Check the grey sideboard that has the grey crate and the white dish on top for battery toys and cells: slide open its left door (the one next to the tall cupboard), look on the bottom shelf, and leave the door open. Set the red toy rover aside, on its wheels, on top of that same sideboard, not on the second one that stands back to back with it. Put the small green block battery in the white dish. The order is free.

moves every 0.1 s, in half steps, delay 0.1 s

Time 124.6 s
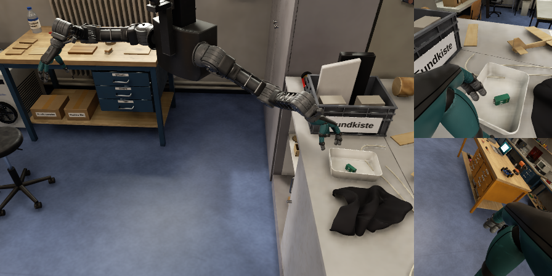C539 R313695613500600500435500424096t515488623i521606624m504606625r487607622e327686714 L620729518517585451415487449072t515497624i524409625m507410625r490460566e571726608

L439494512e495512509
L439496512t500506500i500494500m500494500e494512506
L440496513e493512505
L440496513t500506500i499497501m500494501e498506508
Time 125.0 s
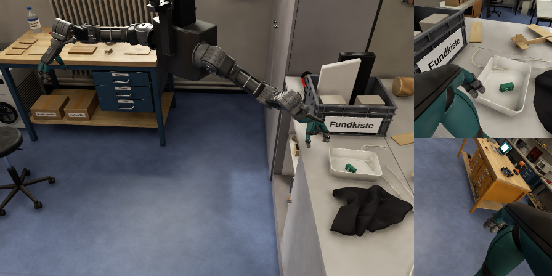C539 R313695613500600500435500424096t515488623i521606624m504606625r487607622e327686714 L607728521517586451415487449086t515503624i524403625m507403625r490460566e570729611

L444494510t500502500i499499500m500499500e522474521
L450494511t501505499i500495499m500495500e543440533
L456494510t501502500i500497499m500497500e544428531
L464496507t500504499i500494498m500495500e531444519
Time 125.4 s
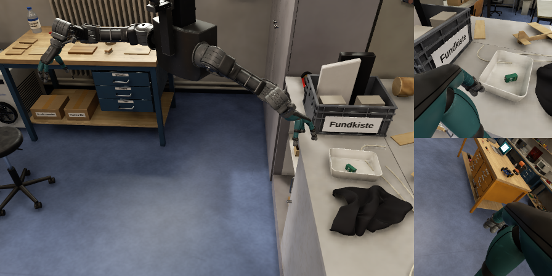C539 R313695613500600500435500424096t515488623i521606624m504606625r487607622e327686714 L595727524517585451415487449094t515508624i523400626m507399625r490460566e574724615

L475498504i500497499e518466510
L486498504e507484504
Le502494501
hold
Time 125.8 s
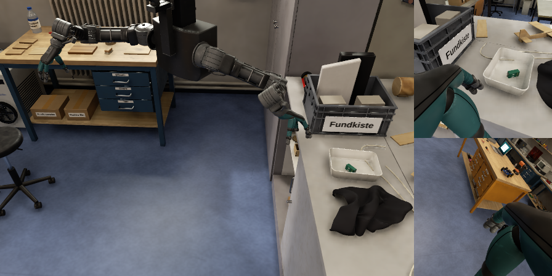C539 R313695613500600500435500424096t515488623i521606624m504606625r487607622e327686714 L589726525517586451415487449096t515512623i524394624m507394625r490460566e578716618

hold
hold
hold
hold
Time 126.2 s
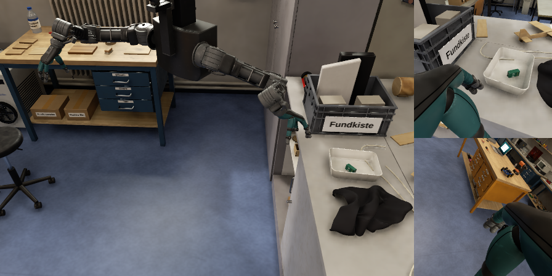C539 R313695613500600500435500424096t515488623i521606624m504606625r487607622e327686714 L589726525516586451415487449096t515512623i524394624m507394625r490460566e578715618

hold
hold
hold
hold
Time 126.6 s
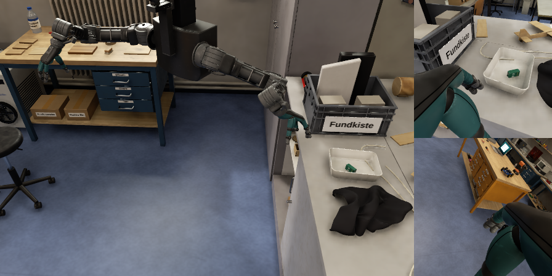C539 R313695613500600500435500424096t515488623i521606624m504606625r487607622e327686714 L589726525516586451415487449096t515512623i524394624m507394625r490460566e578715618

done
